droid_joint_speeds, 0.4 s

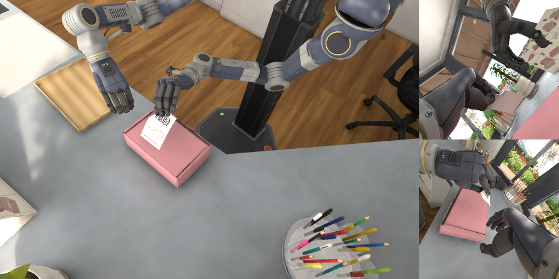R joints 38 62 -48 68 83 -92 -58, 559 -189 921, 1 9 -100, 23 97 8, 45, tips 15 17 125, 21 77 126, 4 77 126, -13 77 122, -28 79 109. L joints -90 28 49 80 -117 -52 62, 523 -63 952, 82 41 -40, -52 23 -82, 0, tips 15 -39 124, 21 -50 125, 4 -50 125, -12 -47 121, -27 -49 109. Torso joints 531. Base. Camera 808 282 1554, -45 -26 -86, -65 75 11

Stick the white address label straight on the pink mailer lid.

[0.00, 0.00, 0.00, 0.00, 0.00, 0.00, 0.00, 0.54, 0.000, 0.000, 0.000, 0.000, 0.000, 0.000, 0.000, 0.000, 0.000, 0.000, 0.000, 0.000, 0.000, 0.000, 0.000, 0.00, 0.02, -0.03, -0.04, -0.01, -0.02, 0.01, 1.00, 0.000, 0.000, 0.000, 0.000, 0.000, 0.000, 0.000, 0.000, 0.000, 0.000, 0.000, 0.000, 0.000, 0.000, 0.000, 0.000, 0.000, 0.000, 0.000]
